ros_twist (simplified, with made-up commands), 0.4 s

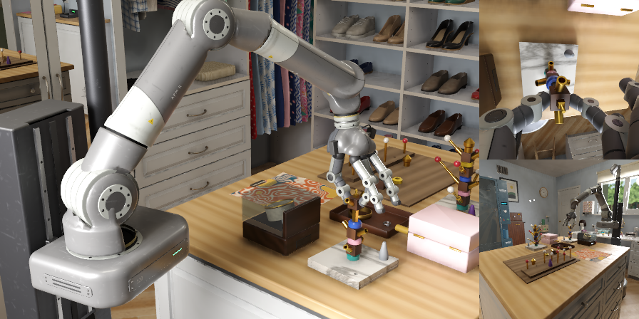R 391 525 190, 17 -5 -98, 93 -32 17, 23, tips 0 -24 176, 30 95 176, 0 22 178, -30 95 176. Base. Camera 867 -889 823, -46 82 -34, 87 48 -2

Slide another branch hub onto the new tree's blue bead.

twist: {linear: {x: -0.001, y: 0.000, z: -0.077}, angular: {x: 0.00, y: 0.00, z: 0.00}}
gripper: {position: 0.009}
thumb: {thumb_x: 0.000, thumb_y: 0.000, thumb_z: 0.000}
index: {index_x: 0.000, index_y: 0.000, index_z: 0.000}
middle: {middle_x: 0.000, middle_y: 0.000, middle_z: 0.000}
ring: {ring_x: 0.000, ring_y: 0.000, ring_z: 0.000}
cmd_vel: {linear: {x: 0.000, y: 0.000}, angular: {z: 0.000}}
